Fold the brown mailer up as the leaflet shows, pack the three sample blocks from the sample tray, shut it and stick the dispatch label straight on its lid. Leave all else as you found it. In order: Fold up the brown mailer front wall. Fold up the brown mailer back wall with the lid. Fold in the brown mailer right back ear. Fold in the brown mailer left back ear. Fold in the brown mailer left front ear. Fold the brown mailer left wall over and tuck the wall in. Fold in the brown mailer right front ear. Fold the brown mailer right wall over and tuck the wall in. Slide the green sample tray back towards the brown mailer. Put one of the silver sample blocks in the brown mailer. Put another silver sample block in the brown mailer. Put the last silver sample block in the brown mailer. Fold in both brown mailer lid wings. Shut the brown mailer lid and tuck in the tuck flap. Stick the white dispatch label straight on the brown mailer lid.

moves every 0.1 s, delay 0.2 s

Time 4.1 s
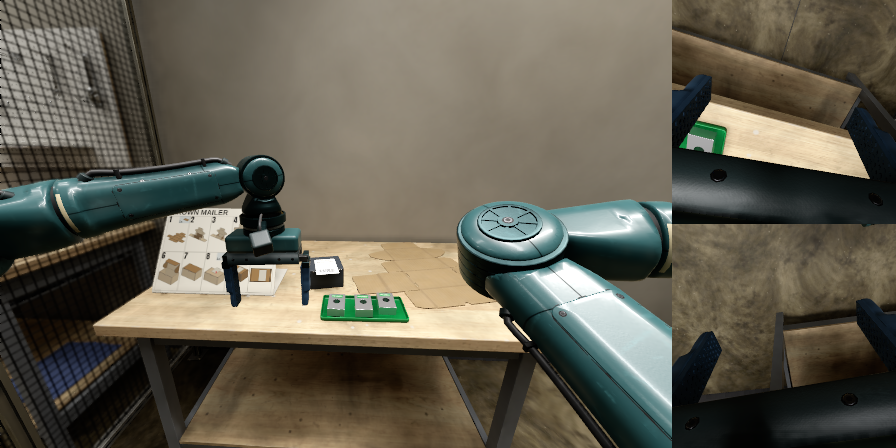C516 R615566268500600499400500497110e549525302 L476562333500600500400500498110e415521290 E498516

hold
E501510
E502536
E504568
E505594
E505601
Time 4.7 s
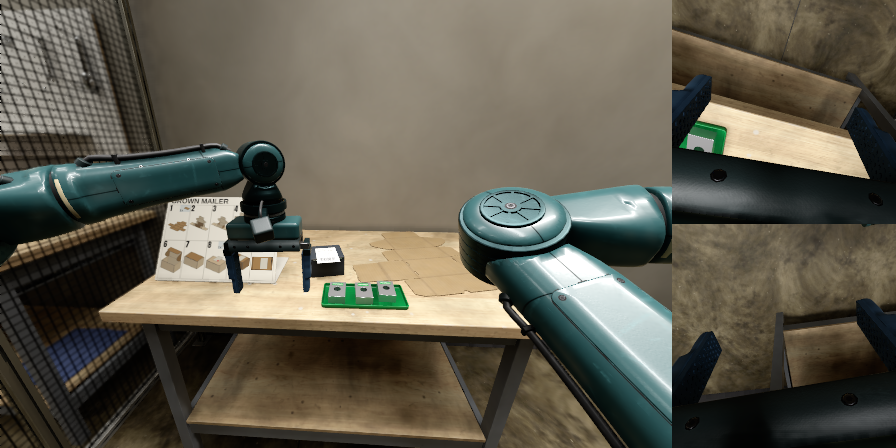C523 R615562267500600499400500497110e550522302 L477559333500600500400500499110e416517291 E499523

E505587
E503556
hold
hold
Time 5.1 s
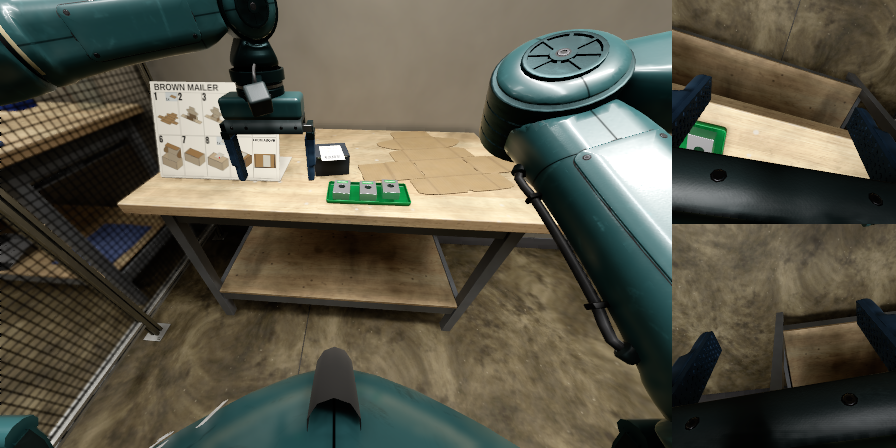C544 R616553267500600499400500499110e551513303 L479549335500600500400500501110e417508295 E500543

hold
hold
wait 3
R500495500e500495500 L500495500e500495500
R500488500e500488500 L500488500e500488500
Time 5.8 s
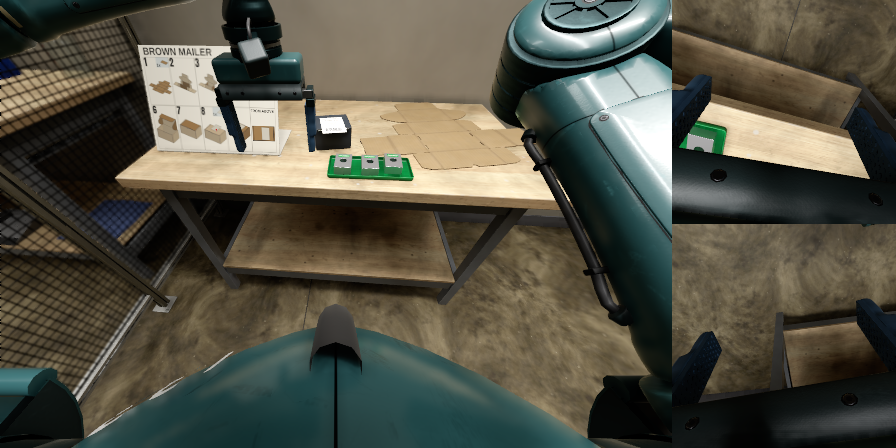C547 R616552268500600499400500500110e552511304 L479548336500600500400500501110e417507296 E500547

R500480500e500481500 L500480500e500481500
R500475500e500477499 L500475500e501477500
R500474500e500476499 L500474500e501477500
R500477500e500478500 L500477500e501478500
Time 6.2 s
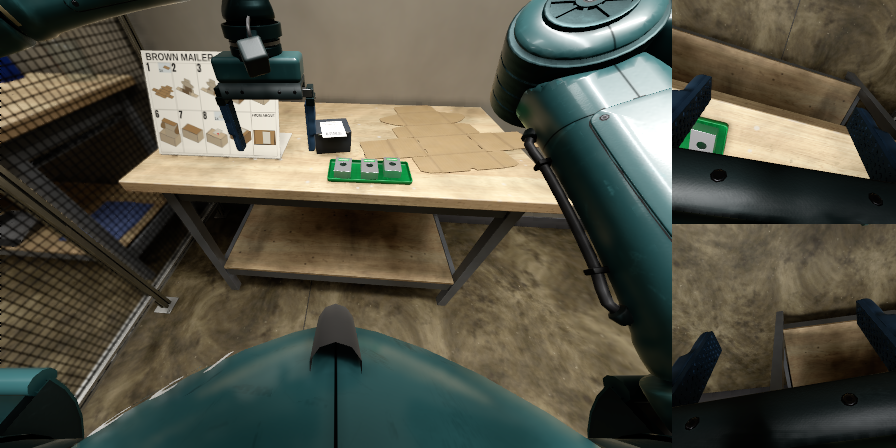C547 R616551268500600499400500500110e552510303 L479547336500600500400500501110e418505296 E500547

R500479500e500479500 L500479500e500479500
R500480500e500480500 L500480500e500480500
R500484500e500482501 L500484500e499482500
R500491500e500488501 L500492500e499487501
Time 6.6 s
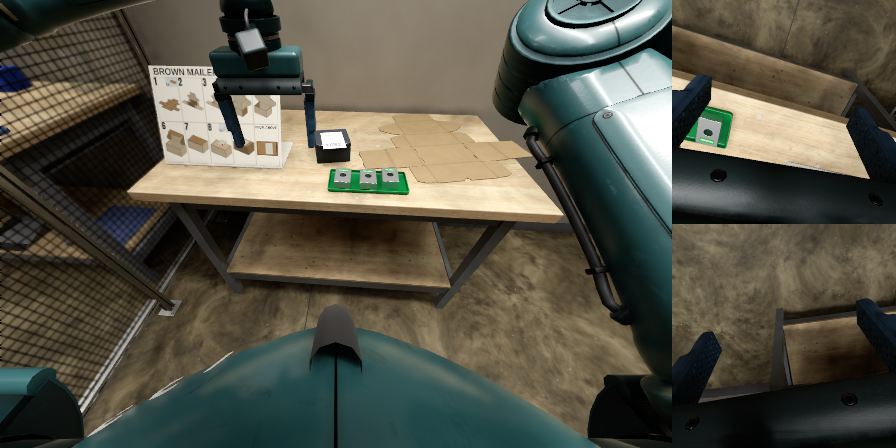C547 R616550268500600499400500500110e552509303 L479546336500600500400500501110e418505296 E500547

hold
L500500500
hold
hold
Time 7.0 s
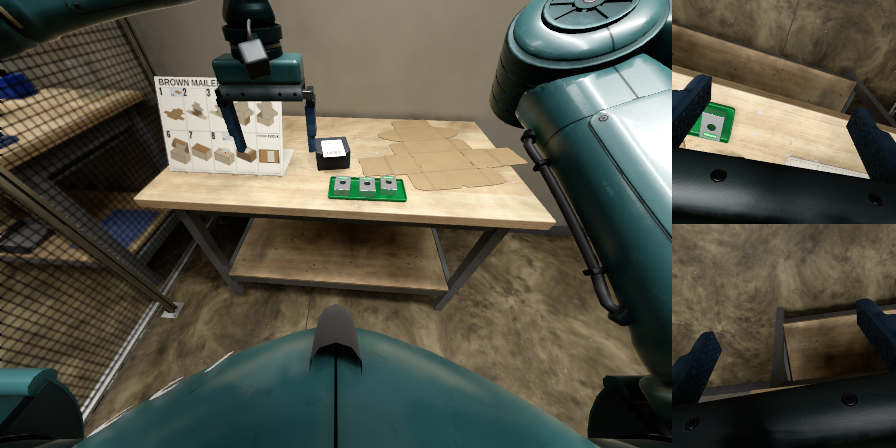C547 R616552268500600499400500500110e552511304 L479548336500600500400500501110e417507296 E500547

hold
B500499500
B501497500
B502495501
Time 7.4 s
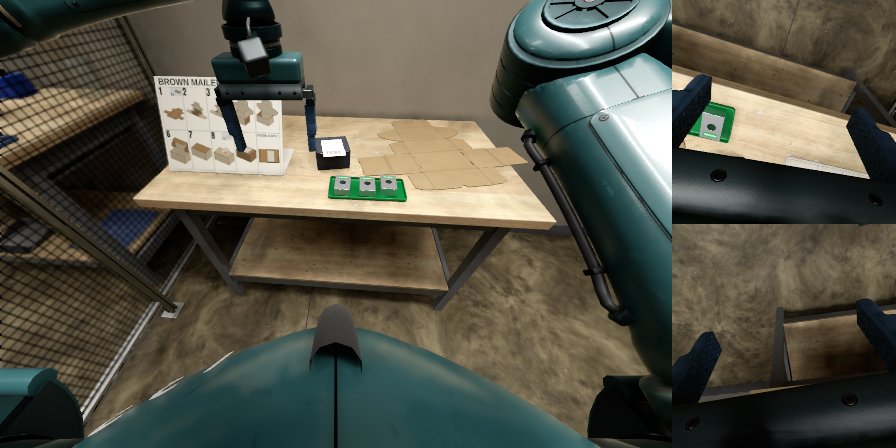C547 R616551268500600499400500500110e552511303 L479548336500600500400500501110e417507296 E500547

B503492501
B504489501
B505487501
B505485502
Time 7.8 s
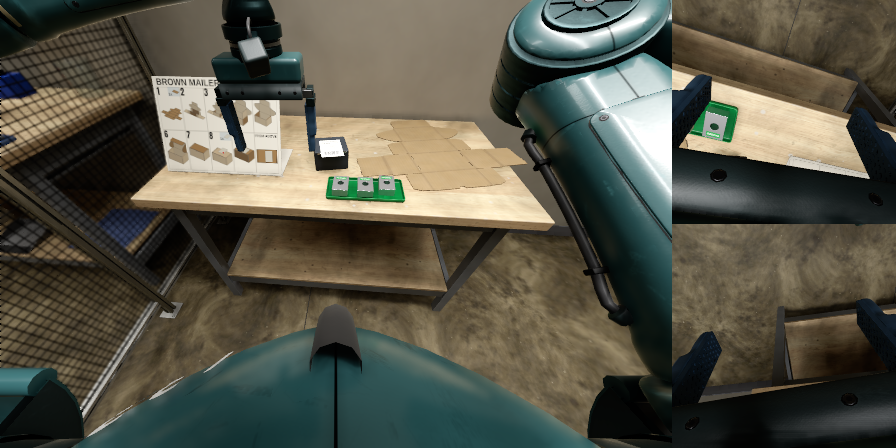C547 R616551268500600499400500500110e551511303 L479548336500600500400500501110e417507296 E500547

B506482502
B507479502
B508477503
B509476503
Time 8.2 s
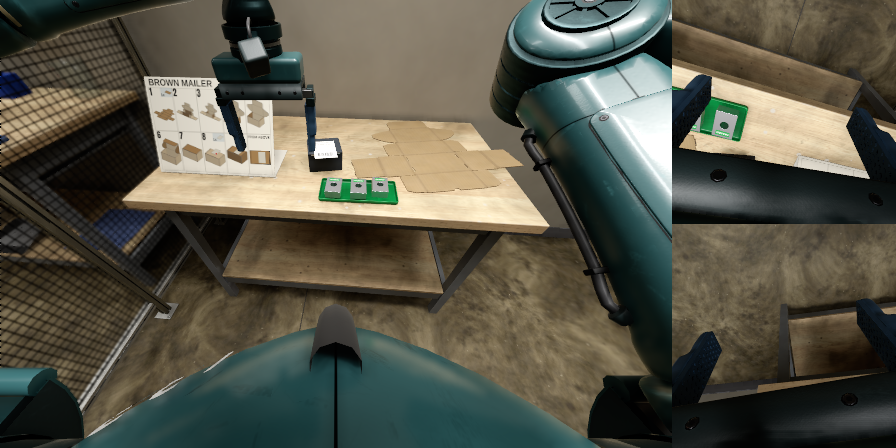C547 R616551268500600499400500500110e551511303 L479548336500600500400500501110e416507296 E500547

B510474503
B510472503
B510470504
B511468504
